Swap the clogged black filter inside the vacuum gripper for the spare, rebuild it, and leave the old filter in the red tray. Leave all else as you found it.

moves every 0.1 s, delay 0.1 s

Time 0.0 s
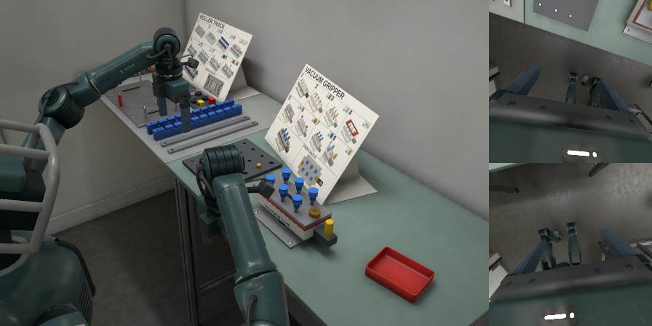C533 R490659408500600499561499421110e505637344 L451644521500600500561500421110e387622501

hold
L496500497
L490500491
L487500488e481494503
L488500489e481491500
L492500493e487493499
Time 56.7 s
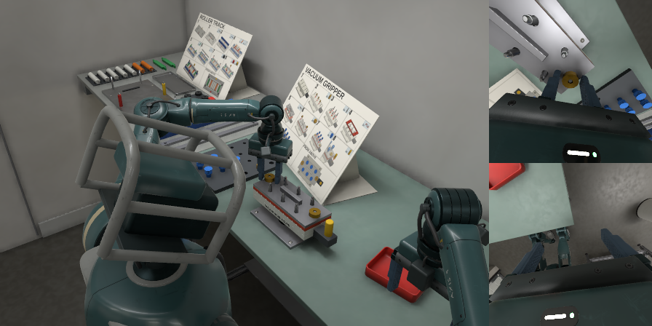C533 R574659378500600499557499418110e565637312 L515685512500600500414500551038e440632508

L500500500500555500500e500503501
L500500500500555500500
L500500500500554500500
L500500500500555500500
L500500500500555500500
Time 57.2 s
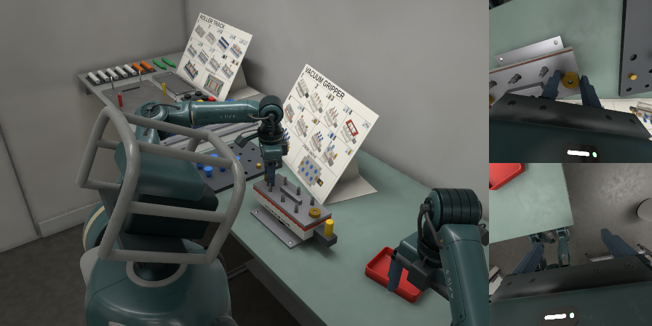C533 R574659378500600499557499418110e565637312 L515685512500600500500500600038e440636509

L500500500501555500500e500503501
L500500500501554500500
L500500500500554500500
L500501500500555500500
L500500500500555500500e501502501
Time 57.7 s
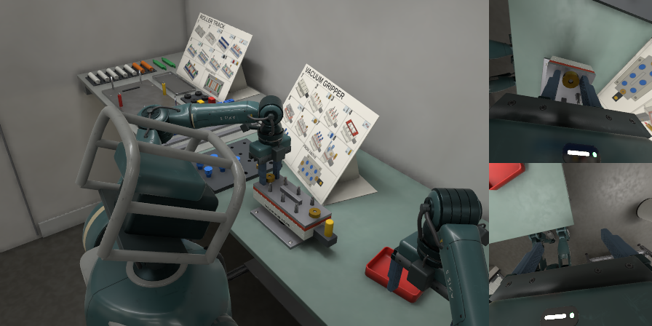C533 R574659378500600499557499418110e565637312 L515685512500600500586500551038e441639510

L500500500500555501500
L500500500500554500500
L500500500500554500500
L500500500500555500500e501502500
L501500500501555500500
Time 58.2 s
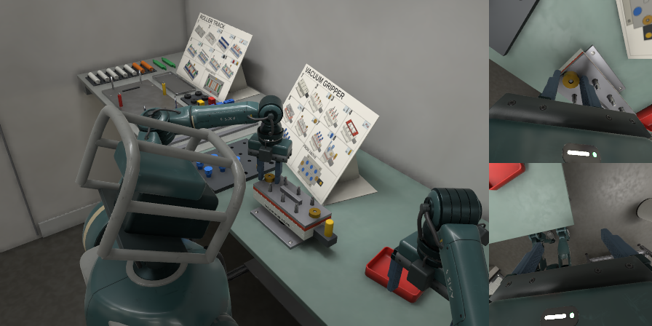C533 R574659378500600499557499418110e565637312 L515685512500600500588500452038e441641511

L500499500501551500500
L500500500500531500500
L500501500500511500500
hold
hold
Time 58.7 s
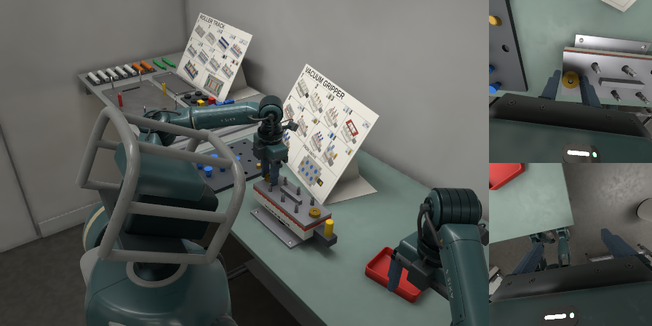C533 R574659378500600499557499418110e565637312 L515685512500600500545500411038e441643511

L500500500500494500482
L500500500500485500500
L500499500500467500500
L500499500500451500500e500495499
L500499500499443500500
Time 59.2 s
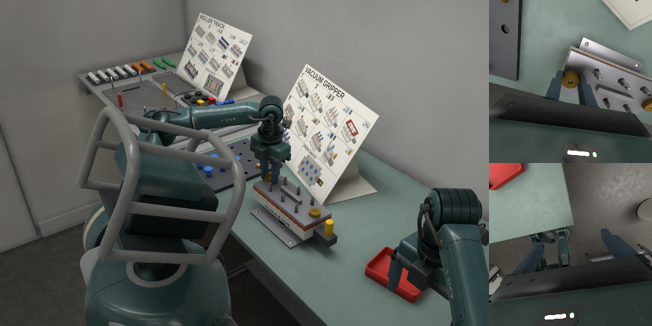C533 R574659378500600499557499418110e565637312 L515685512500600500574500433029e441642511

L500499500499441500500e499493498
L500499500500440500500
L500499500500441500500
L500499500500442500500
L500499500500441500500e499493498
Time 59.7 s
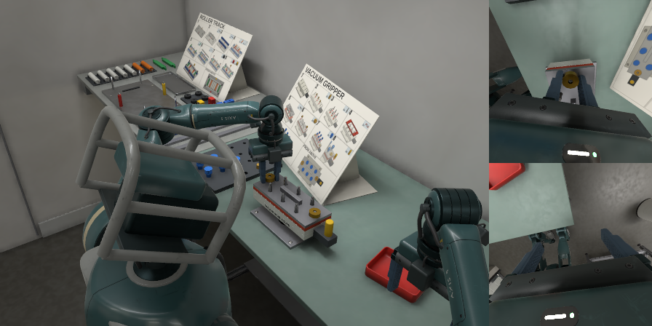C533 R574659378500600499557499418110e565637312 L515685512500600500593500536029e441640511

L500499500500441500500
L500499500500441500500
L500499500500441500500
L500499500500441500500e499493497
L500499500500441499500
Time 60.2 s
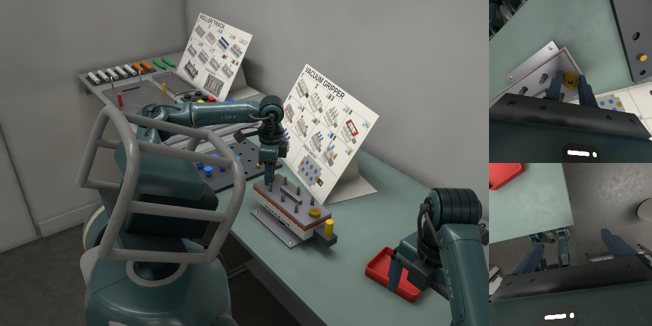C533 R574659378500600499557499418110e565637312 L515685512500600500509500600029e441637510

L500499500500441499500
L500499500500441500500e499492497
L500499500500441500500
L500499500500441500500
L500499500500441500500
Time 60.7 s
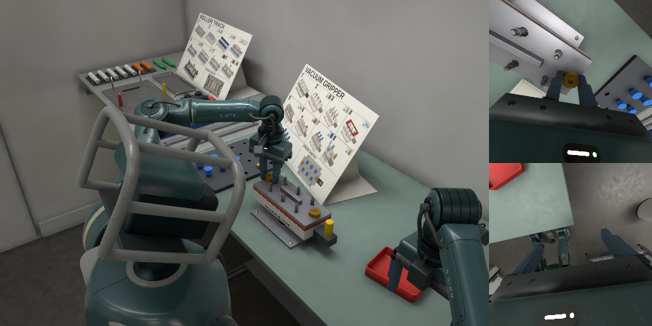C533 R574659378500600499557499418110e565637312 L515685512500600500414500551029e441633508

L500499500500441500500e499492496
L500499500500442499500
L500499500500441499500
L500499500500441499500e499491496
L500499500500441499500
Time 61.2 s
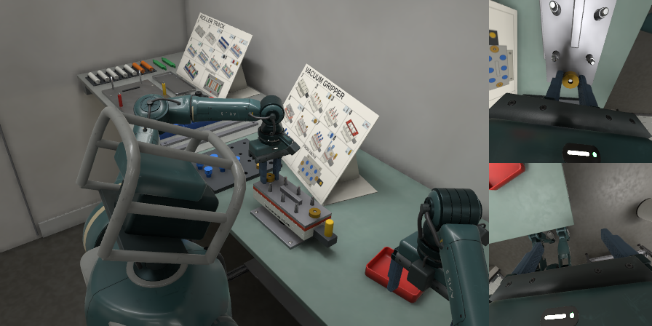C533 R574659378500600499557499418110e565637312 L515685512499600500416500445029e441630507

L500499500500445499500
L500499500500465499500
L500499500500488500500
hold
L500499500500500500500
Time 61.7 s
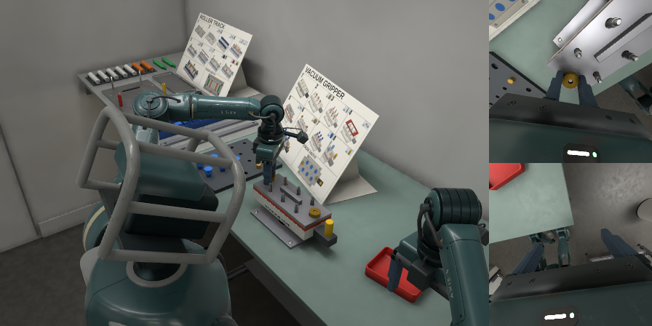C533 R574659378500600499557499418110e565637312 L515685512500600500466500406029e441627505

L500499500500501500515
L500500500500506500509
L499500500500513500500
L499501500500530500500
L500500500500546500500e500504502
L500500500500553500500
